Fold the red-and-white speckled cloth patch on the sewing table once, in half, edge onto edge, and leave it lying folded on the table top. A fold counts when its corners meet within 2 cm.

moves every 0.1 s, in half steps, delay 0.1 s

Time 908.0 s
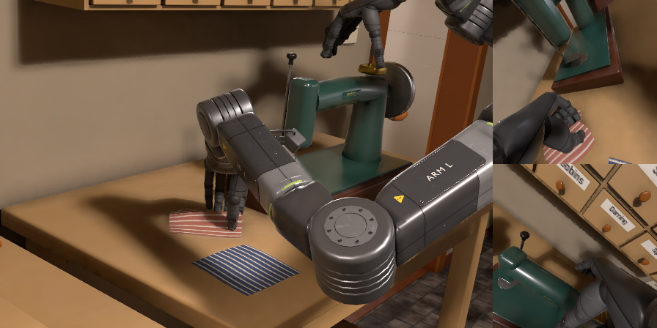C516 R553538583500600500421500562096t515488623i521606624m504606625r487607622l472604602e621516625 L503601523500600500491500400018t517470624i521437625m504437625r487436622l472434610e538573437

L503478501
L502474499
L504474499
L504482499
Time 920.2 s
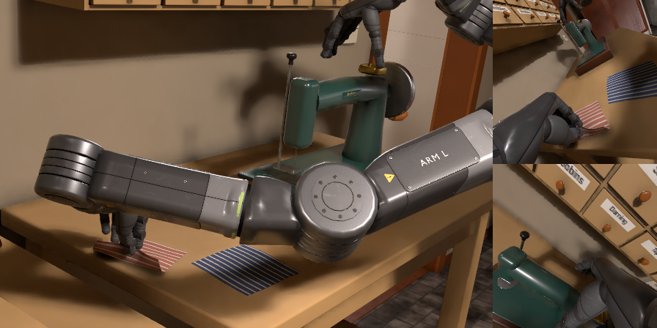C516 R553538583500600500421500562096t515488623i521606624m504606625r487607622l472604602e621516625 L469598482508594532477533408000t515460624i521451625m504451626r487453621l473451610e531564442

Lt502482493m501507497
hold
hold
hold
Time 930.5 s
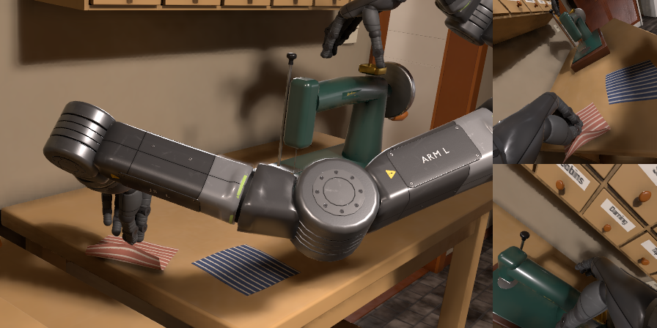C516 R553538583500600500421500562096t515488623i521606624m504606625r487607622l472604602e621516625 L469593484502600510475510404000t515458624i522451625m504454625r487453621l473451610e531562441

L507484519465500510500e492482501
L508488523465500510500
L507492525465500510500t501498500i499500500m500496500r500496500l500497500
L509494526465500510500t500501500i500498500m500495500
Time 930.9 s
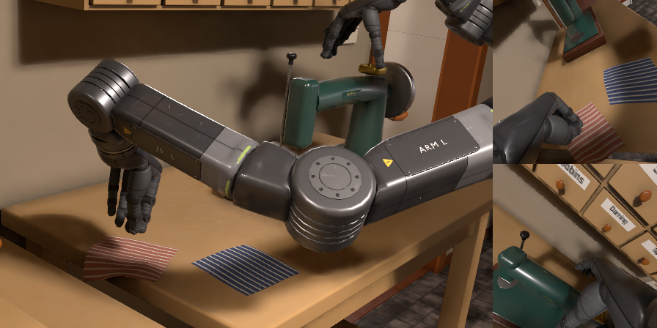C516 R553538583500600500421500562096t515488623i521606624m504606625r487607622l472604602e621516625 L469592488495599484475483405000t515459624i521450626m504452625r487451621l473449610e529559442

L509498526465500508500
L510504528465500508500t500498499i500501500m500499500
L511510530467500509500t501496499
L512512528472500510500t501495498
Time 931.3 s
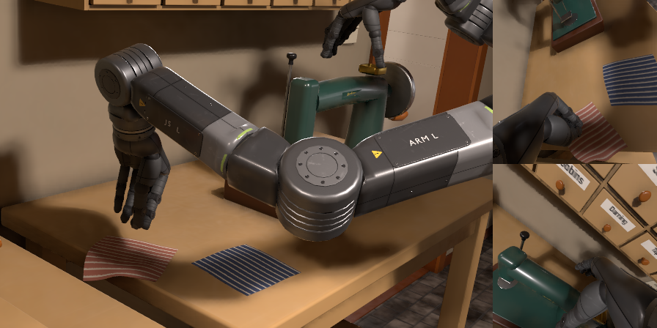C516 R553538583500600500421500562096t515488623i521606624m504606625r487607622l472604602e621516625 L471594493490591460477459412000t514460624i521450626m504450625r487449621l473448610e527559448

L509510520477500508500m500501499
L504504511t501496499i500502499
L504498505496500501500
Lm500501500
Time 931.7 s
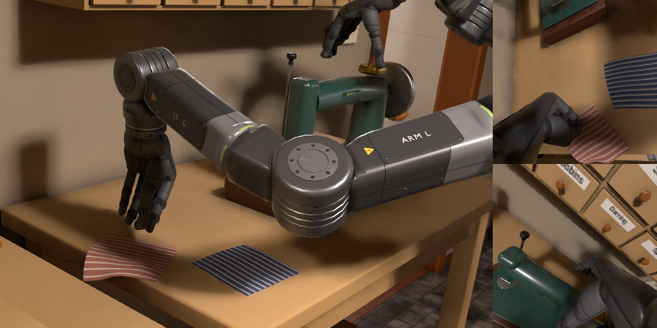C516 R553538583500600500421500562096t515488623i521606624m504606625r487607622l472604602e621516625 L471595495487588453478452415000t514459624i522449626m504450625r487449621l473448610e526560451

hold
L501498497502500499500i499502499m500501500l500499500
L498494488511498496500t501505501i500494501m500492501r500491502l498491501
L496490478523498492500t501521502i501482502m500481502r500480502l497480502
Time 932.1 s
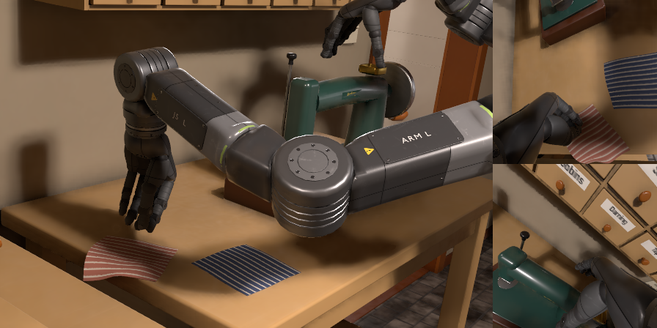C516 R553538583500600500421500562096t515488623i521606624m504606625r487607622l472604602e621516625 L471595494489589456478454414000t514459624i521448626m504448625r487447622l472445610e526560450

L496486470531498491500t501531501i501470501m500472501r499470500l499471500
L496486463535498492500t500526499i499478499m500474499r501478499l501480499
L496488463537498491500i499484498l501486498
L494492466537498491500r501494499l502493499
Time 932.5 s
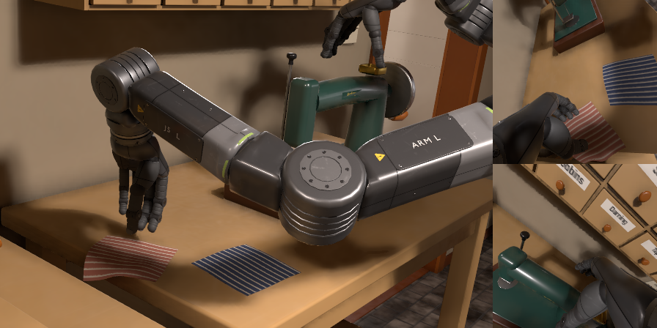C516 R553538583500600500421500562096t515488623i521606624m504606625r487607622l472604602e621516625 L470593488495598479477478405057t515490625i521419626m504417626r488418622l471417610e529559443

L495494468537498491500
L493496468537498491500
L494498470537496491500
L496500472537496491500
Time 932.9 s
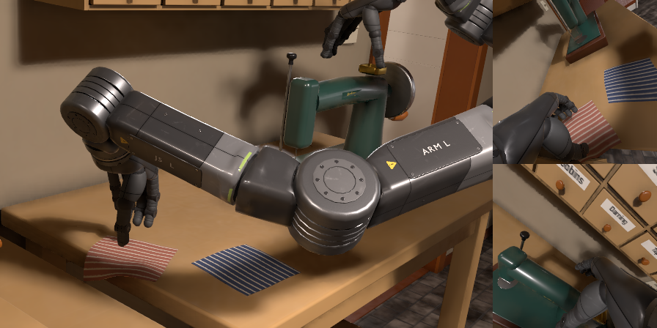C516 R553538583500600500421500562096t515488623i521606624m504606625r487607622l472604602e621516625 L468592482501600506478506403062t515492624i522415625m504415625r488415621l473412610e531560439

L497504473537496491500
L495506474537498491500
L494514472535498492500
L494520470532500493500
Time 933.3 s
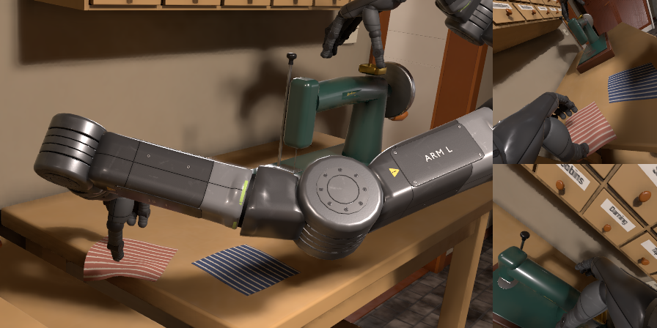C516 R553538583500600500421500562096t515488623i521606624m504606625r487607622l472604602e621516625 L467594477507594533482534408062t515492624i522415625m504415625r488415621l473412610e531562440

L496524478524500496500
L502522487516500497500
L504512494
L506500498502500499500
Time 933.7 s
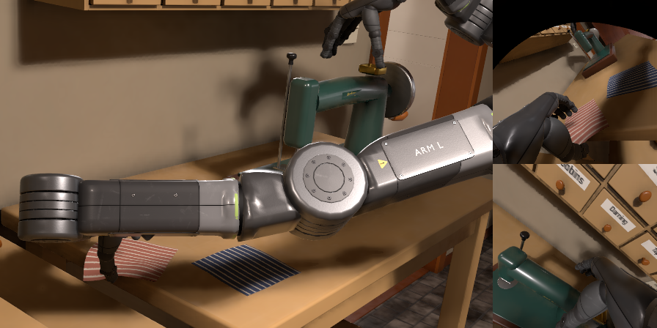C516 R553538583500600500421500562096t515488623i521606624m504606625r487607622l472604602e621516625 L466599474510588546483547413062t515492624i521415625m504415625r488415621l473412610e527559446

hold
hold
L503504503498500501500
L504512505497500503500
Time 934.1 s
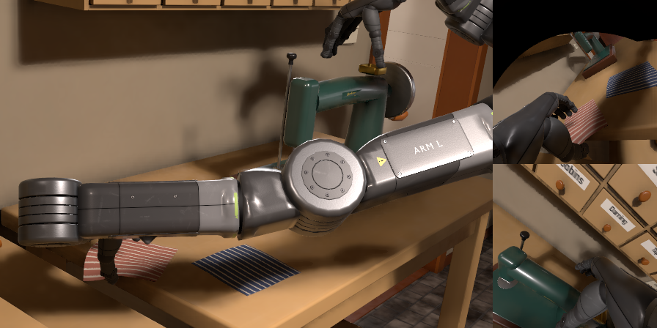C516 R553538583500600500421500562096t515488623i521606624m504606625r487607622l472604602e621516625 L466600474509589545483546413062t515492624i521415625m504415625r488415621l473412610e527559447

L505514509
L507514508
L507514513
L507512513
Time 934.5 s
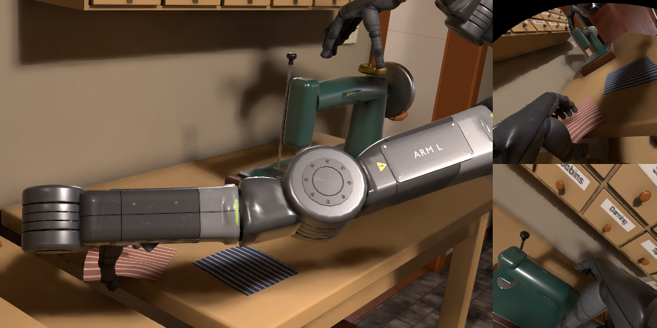C516 R553538583500600500421500562096t515488623i521606624m504606625r487607622l472604602e621516625 L466603476509589545482545413062t515492624i521415625m504415625r488415621l473412610e528561447

L505506515
L506502517
L508496516
L508490512
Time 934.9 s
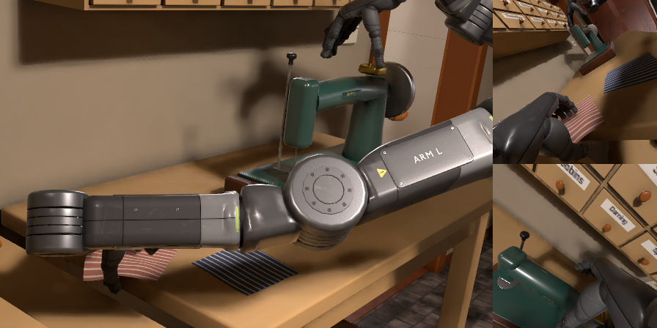C516 R553538583500600500421500562096t515488623i521606624m504606625r487607622l472604602e621516625 L467604479509589545482545413062t515492624i521415625m504415625r488415621l473412610e530564446

L506482506498500501500
L506478504496500501500
L504476505494502502500
L504478505494502500500
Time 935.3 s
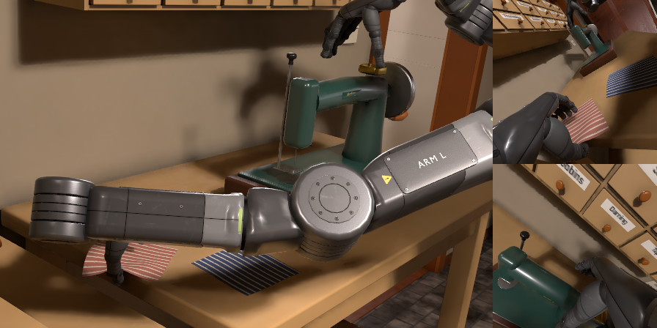C516 R553538583500600500421500562096t515488623i521606624m504606625r487607622l472604602e621516625 L467601480508591542481542411062t515492624i521415625m504415625r488415621l473412610e531565444

L505480509490504501500
L507482513489506504500
L508488516489506504500
L508494516492504503500
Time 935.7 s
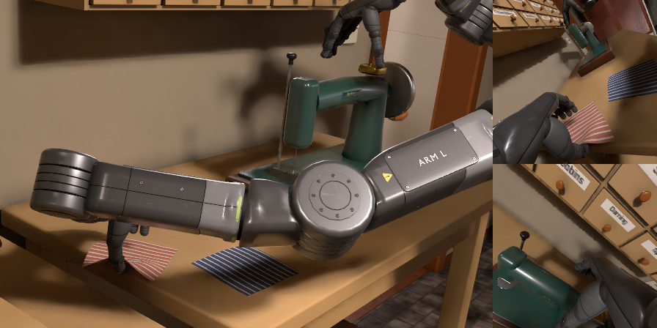C516 R553538583500600500421500562096t515488623i521606624m504606625r487607622l472604602e621516625 L468598483508594534477535409062t515492624i521415625m504415625r488415621l473412610e531564443

L508498510494502502500
hold
L504496499500500500500
hold
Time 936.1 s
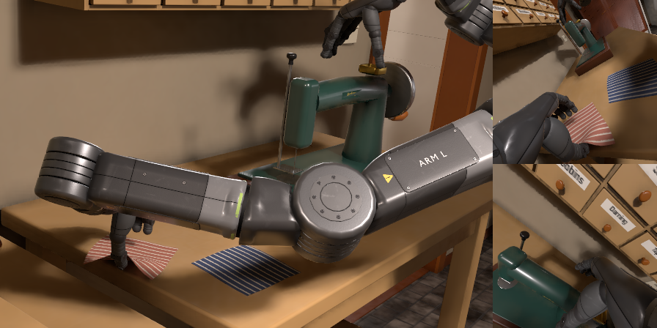C516 R553538583500600500421500562096t515488623i521606624m504606625r487607622l472604602e621516625 L468598483508594533477533409062t515492624i521415625m504415625r488415621l473412610e531565443

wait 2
L503498501498500501500t500496500i500503500m500503500r500503500l500501500
Lt500493500i500505500m500505500r500505500l500503500
L502500499496500501500i500505500m500505500r500505500
L502500499496500501500t500495500i500505500m500505500r500505500l500503499
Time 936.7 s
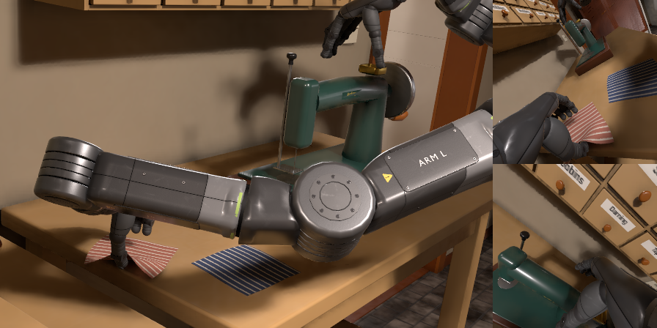C516 R553538583500600500421500562096t515488623i521606624m504606625r487607622l472604602e621516625 L468599483508594532477533408053t515487624i521419625m504419625r488418621l473415610e531565443

L504498499496500501500t500496500i500505500m500505500r500505500l500503499
L504498499496500501500i500505500m500505500r500505500l500504500
L503500497494500502500t500497500i500505500m500505500r500505500l500506500
L501500497494500500500t500497500i500505500m500505500r500505500
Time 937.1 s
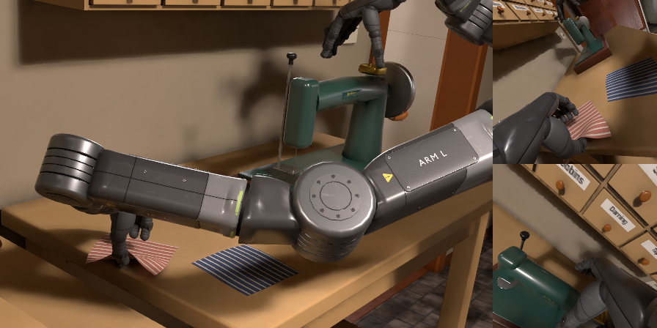C516 R553538583500600500421500562096t515488623i521606624m504606625r487607622l472604602e621516625 L468599483507596528476529407042t515482624i521426625m504426625r488425621l473421609e531565443

Lt500496500i500505500m500505500r500505500l500505500
L502498499496500501500t500496500i500505500m500505500r500505500l500505500
L504498499494500502500t500496500i500505500m500505500r500505500l500505500
L503498497494500502500t500496500i500505500m500505500r500505500l500505500
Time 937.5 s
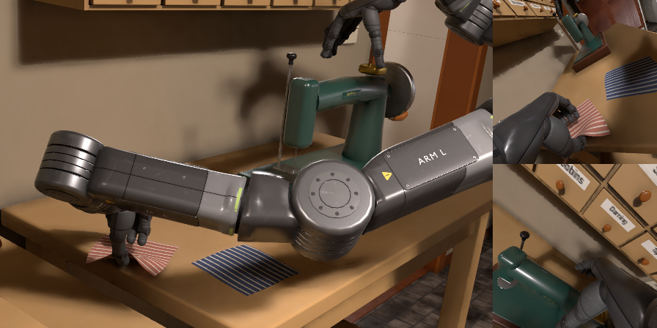C516 R553538583500600500421500562096t515488623i521606624m504606625r487607622l472604602e621516625 L468600482507597525476526407032t515478624i521432625m504431625r488431621l473427609e531564443

L503498497496500501500t500496500i500505500m500505500r500505500l500505500
L501500497496500501500t500496500i500505500m500505500r500505500l500505500
L502500499496500501500t500496500i500506500m500506500r500505500l500505500
L502498499496500501500t500496500i500506500m500506500r500505500l500505500e501492496
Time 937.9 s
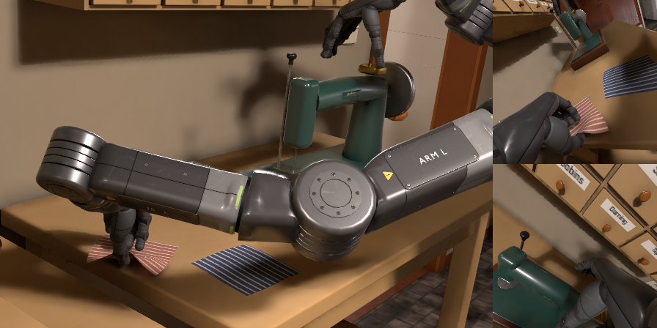C516 R553538583500600500421500562096t515488623i521606624m504606625r487607622l472604602e621516625 L468600481506597522476523406021t515474624i521438626m504438626r488437622l473433609e531564443

L503498497494500502500t500496500i500506500m500506500r500505500l500505500
L503498497494500502500t500495500i500506500m500506500r500505500l500505500
L504498499496500501500t500495500i500506500m500506500r500505500l500505500
L502496499496500501500t500495500i500506499m500506499r500505500l500505500
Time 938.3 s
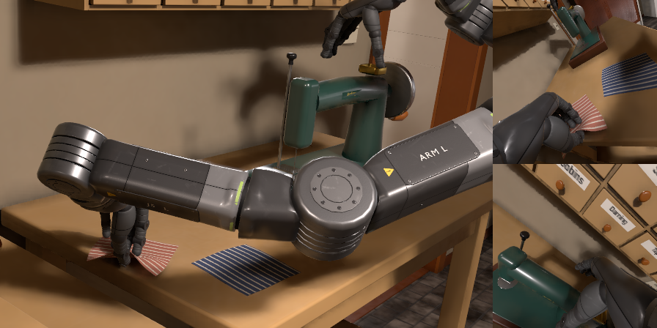C516 R553538583500600500421500562096t515488623i521606624m504606625r487607622l472604602e621516625 L468601481505598519476519405008t515468624i521445626m504446626r488444622l473440609e531563441

Lt500495500i500507498m500506499r500505500l500505500
L502496499t500495500m500505500r500505500l500505500
Lt500495500r500505500l500505500
Lt500493500l500505500
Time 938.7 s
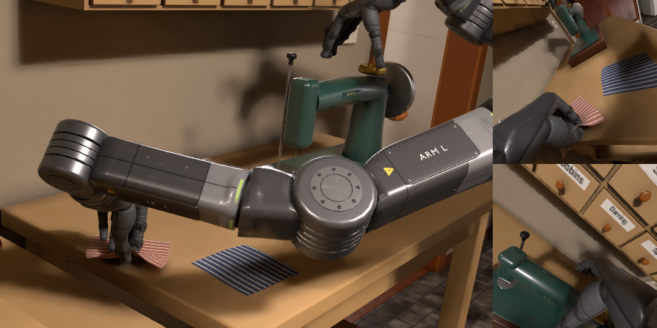C516 R553538583500600500421500562096t515488623i521606624m504606625r487607622l472604602e621516625 L468601481505598517476518405000t515464625i522451625m504452626r488451622l472447609e531563442

Lt500492499l500504500
Lt500493498i499501500m500502499
Lt501486495i498505498m500504497
Lt502480492i498510496m501506496
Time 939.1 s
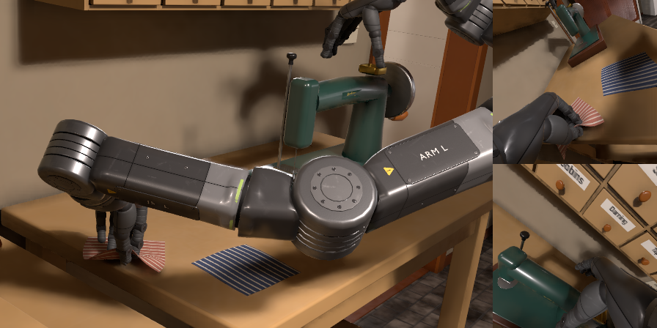C516 R553538583500600500421500562096t515488623i521606624m504606625r487607622l472604602e621516625 L468601481505598517476518405000t514462625i522450626m504452626r488453622l472451609e531563441

Lt503478491i499511495m501507496
hold
hold
Li498510496
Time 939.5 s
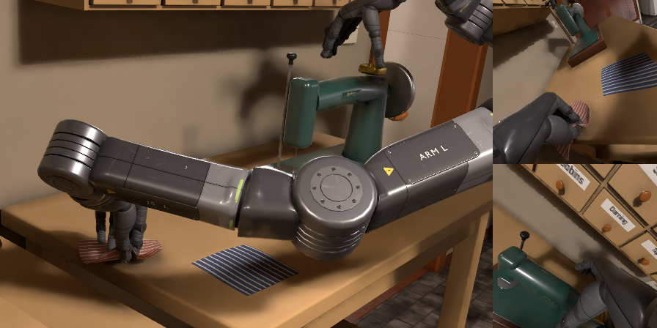C516 R553538583500600500421500562096t515488623i521606624m504606625r487607622l472604602e621516625 L467601481505598517476518405000t514459624i522451625m504452625r488453622l472451609e531563442

Lm501506497
hold
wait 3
L504490501497490503500
L503480503493482505500
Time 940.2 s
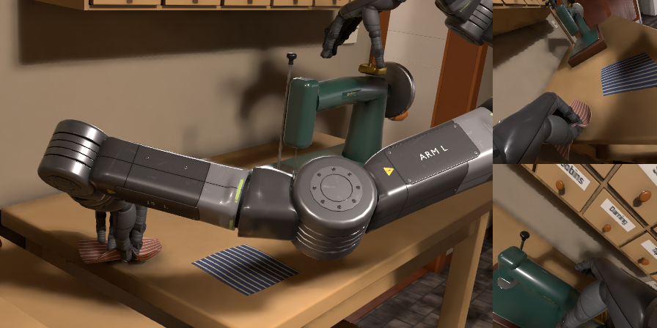C516 R553538583500600500421500562096t515488623i521606624m504606625r487607622l472604602e621516625 L467600481504599517478517404000t514459624i522451625m504452625r488453622l472451609e532563440

L504472505489474504500
L503470508484470502500
L502474512479470501500
L500478517475472500500
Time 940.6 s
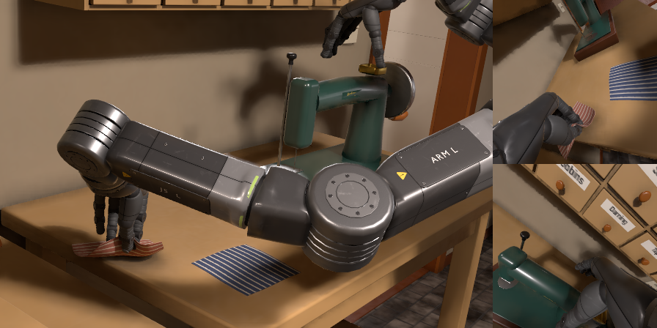C516 R553538583500600500421500562096t515488623i521606624m504606625r487607622l472604602e621516625 L467595482500600505497505400000t514459624i522451625m504452625r488453622l472451609e535562433

L497482522470474500500
L496484525470478500500
L497490529467484497500
L496494531464488496500
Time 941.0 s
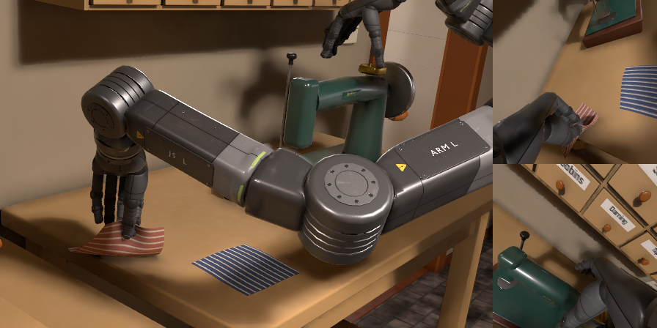C516 R553538583500600500421500562096t515488623i521606624m504606625r487607622l472604602e621516625 L466593485502599486512486402000t515458624i522450626m504452626r488453622l472451609e532559437

L495498534463492496500
L495502534463494496500t502482493
L497504529469496496500
L500502523475498496500
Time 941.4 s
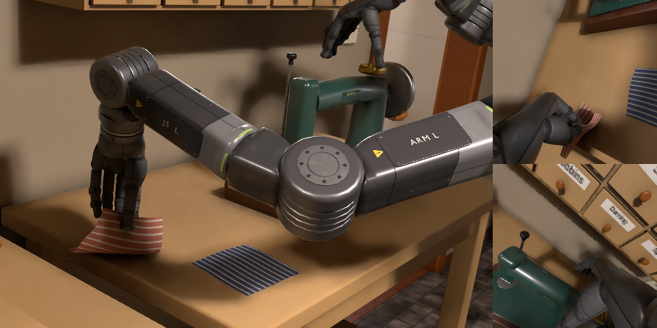C516 R553538583500600500421500562096t515488623i521606624m504606625r487607622l472604602e621516625 L465593491507592461517460410000t515458624i522449626m504452626r488453622l472451609e526558451

L500500513485500499500
hold
hold
hold
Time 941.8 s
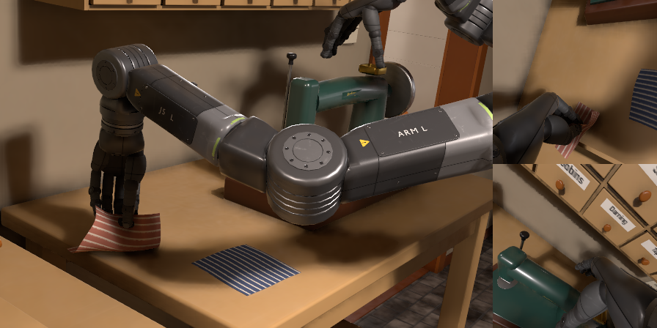C516 R553538583500600500421500562096t515488623i521606624m504606625r487607622l472604602e621516625 L465594493508588453517452414000t515457624i522449626m504452626r488453622l472451609e524557454

hold
hold
hold
L503488501509498501500
L502478506520496502500
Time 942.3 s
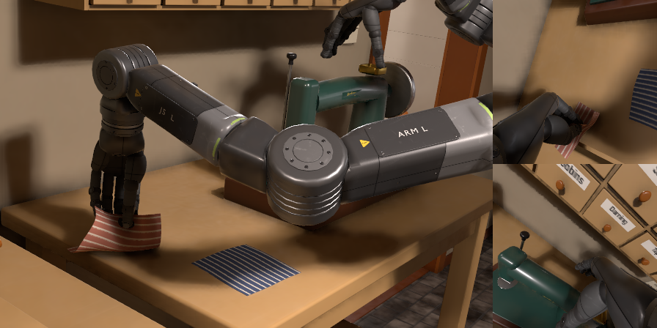C516 R553538583500600500421500562096t515488623i521606624m504606625r487607622l472604602e621516625 L465593493508589455517454413000t515457624i522449626m504452626r488453622l472451609e525557454

L501468508529492503500
L502462512532490508500
L504458518535486509500
L505460520535486509500
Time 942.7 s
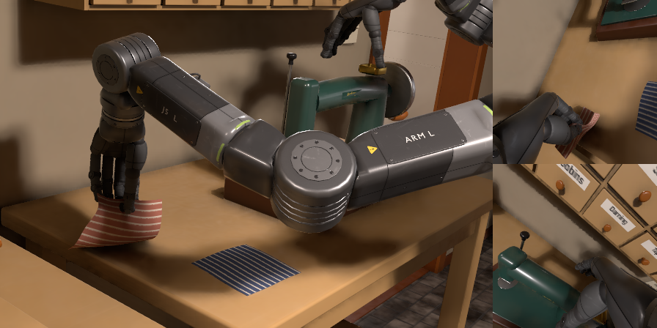C516 R553538583500600500421500562096t515488623i521606624m504606625r487607622l472604602e621516625 L464586497506598479527478406000t515458624i522449626m504452626r488453622l472451609e527558448

L508460523535484509500
L509458525534482511500
L512460528532482512500
L515464531530480513500
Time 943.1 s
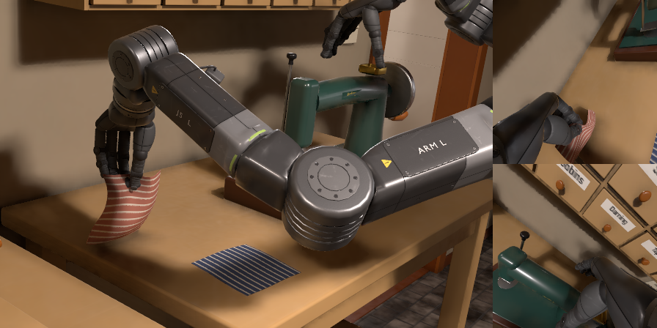C516 R553538583500600500421500562096t515488623i521606624m504606625r487607622l472604602e621516625 L466578504499600503539503408000t515458624i522450626m504453626r488453622l472451609e531561440

L518474534527478512500
L522482537528476513500
L525488540526474514500
L527490541522472514500
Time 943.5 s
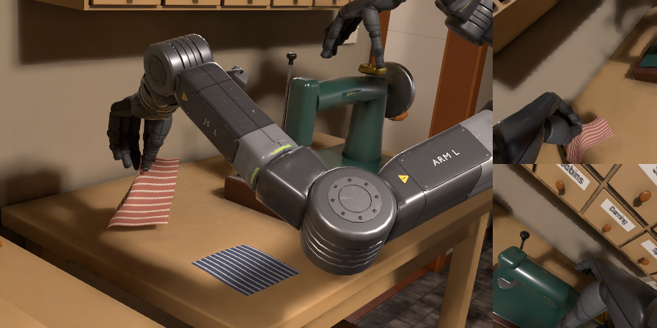C516 R553538583500600500421500562096t515488623i521606624m504606625r487607622l472604602e621516625 L469575511488598519552522417000t515458624i522450626m504453625r488453622l472451609e537565433

L525492536517478511500
L523496528512484509500
L514498516506490504500
L506498506503496501500
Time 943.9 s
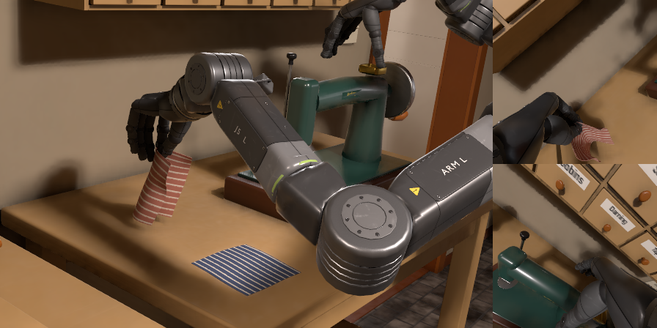C516 R553538583500600500421500562096t515488623i521606624m504606625r487607622l472604602e621516625 L472574517479595525560533427000t515458624i522449626m504453625r488453622l472451609e540568431

hold
hold
hold
hold
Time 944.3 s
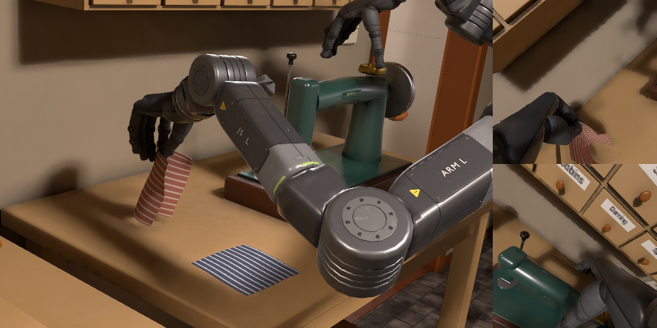C516 R553538583500600500421500562096t515488623i521606624m504606625r487607622l472604602e621516625 L472574517479595525560533427000t515458624i522449626m504453625r488453622l472451609e540568431

L500498500
hold
hold
hold
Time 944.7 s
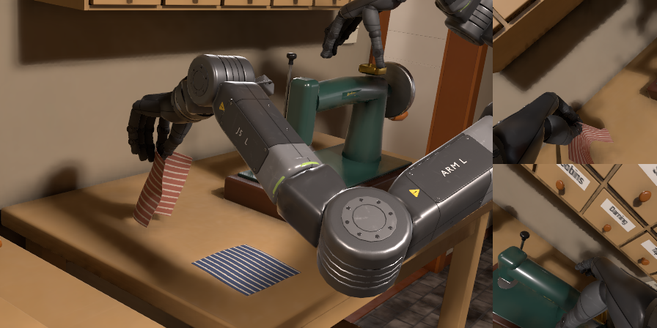C516 R553538583500600500421500562096t515488623i521606624m504606625r487607622l472604602e621516625 L472574517480595525560533427000t515458624i522449626m504453625r488453622l472451609e540568431

hold
hold
hold
hold
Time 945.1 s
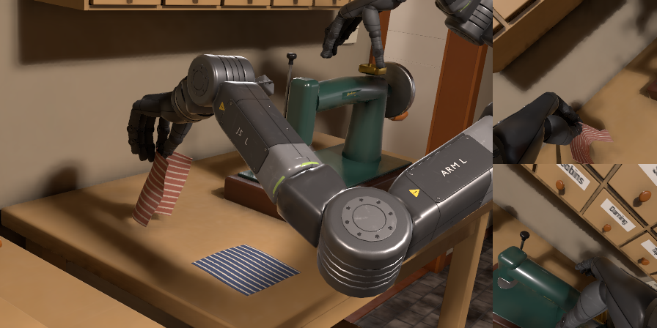C516 R553538583500600500421500562096t515488623i521606624m504606625r487607622l472604602e621516625 L472574517479595525560533427000t515458624i522449626m504453625r488453622l472451609e540568431

hold
hold
hold
hold
